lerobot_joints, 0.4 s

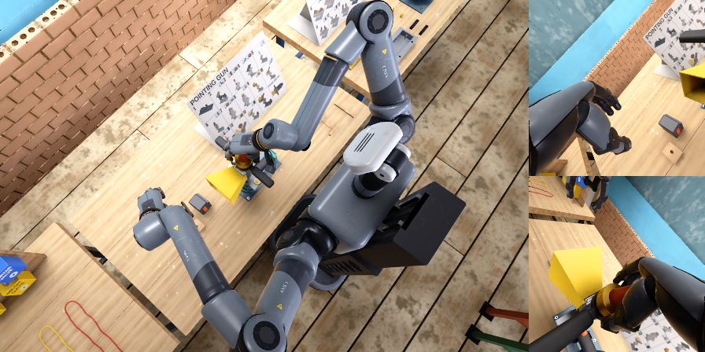R joints 129 51 -100 139 74 -54 98, 392 92 320, 0 0 -100, 89 46 0, 62, tips 17 7 124, 27 86 125, 6 86 125, -13 40 66. L joints 32 135 -31 128 131 -35 -5, 471 368 334, 0 -1 -100, -94 34 0, 53, tips 16 -12 124, 27 -81 125, 6 -81 125, -13 -40 66. Torso joints 621. Base. Camera 111 330 1302, 19 -23 -96, -77 -63 0
{"right_j1.pos": 129.3, "right_j2.pos": 50.7, "right_j3.pos": -100.5, "right_j4.pos": 138.9, "right_j5.pos": 73.7, "right_j6.pos": -54.2, "right_j7.pos": 97.6, "right_grip.pos": 65, "right_thumb_x.pos": 16.7, "right_thumb_y.pos": 7.3, "right_thumb_z.pos": 123.8, "right_index_x.pos": 27.1, "right_index_y.pos": 86.0, "right_index_z.pos": 124.9, "right_middle_x.pos": 5.6, "right_middle_y.pos": 86.0, "right_middle_z.pos": 124.8, "right_ring_x.pos": -13.1, "right_ring_y.pos": 40.2, "right_ring_z.pos": 66.2, "left_j1.pos": 31.5, "left_j2.pos": 135.1, "left_j3.pos": -31.3, "left_j4.pos": 128.5, "left_j5.pos": 130.9, "left_j6.pos": -35.4, "left_j7.pos": -4.8, "left_grip.pos": 55, "left_thumb_x.pos": 16.2, "left_thumb_y.pos": -11.9, "left_thumb_z.pos": 123.9, "left_index_x.pos": 26.7, "left_index_y.pos": -81.0, "left_index_z.pos": 124.7, "left_middle_x.pos": 5.6, "left_middle_y.pos": -81.4, "left_middle_z.pos": 125.1, "left_ring_x.pos": -13.1, "left_ring_y.pos": -40.4, "left_ring_z.pos": 66.5, "t1.pos": 621.3, "forward.pos": 0.0, "left.pos": 0.0, "turn_left.pos": 0.0}

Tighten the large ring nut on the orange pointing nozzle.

{"right_j1.pos": 128.6, "right_j2.pos": 51.9, "right_j3.pos": -100.8, "right_j4.pos": 139.5, "right_j5.pos": 72.3, "right_j6.pos": -52.7, "right_j7.pos": 95.7, "right_grip.pos": 65, "right_thumb_x.pos": 16.3, "right_thumb_y.pos": 6.6, "right_thumb_z.pos": 123.8, "right_index_x.pos": 26.7, "right_index_y.pos": 86.2, "right_index_z.pos": 124.9, "right_middle_x.pos": 5.6, "right_middle_y.pos": 86.2, "right_middle_z.pos": 124.8, "right_ring_x.pos": -13.2, "right_ring_y.pos": 40.2, "right_ring_z.pos": 66.4, "left_j1.pos": 31.3, "left_j2.pos": 135.1, "left_j3.pos": -31.0, "left_j4.pos": 128.6, "left_j5.pos": 130.7, "left_j6.pos": -35.4, "left_j7.pos": -4.4, "left_grip.pos": 55, "left_thumb_x.pos": 16.3, "left_thumb_y.pos": -11.4, "left_thumb_z.pos": 123.9, "left_index_x.pos": 27.0, "left_index_y.pos": -80.6, "left_index_z.pos": 124.8, "left_middle_x.pos": 5.6, "left_middle_y.pos": -81.5, "left_middle_z.pos": 125.1, "left_ring_x.pos": -13.2, "left_ring_y.pos": -40.4, "left_ring_z.pos": 65.9, "t1.pos": 621.1, "forward.pos": 0.0, "left.pos": 0.0, "turn_left.pos": 0.0}
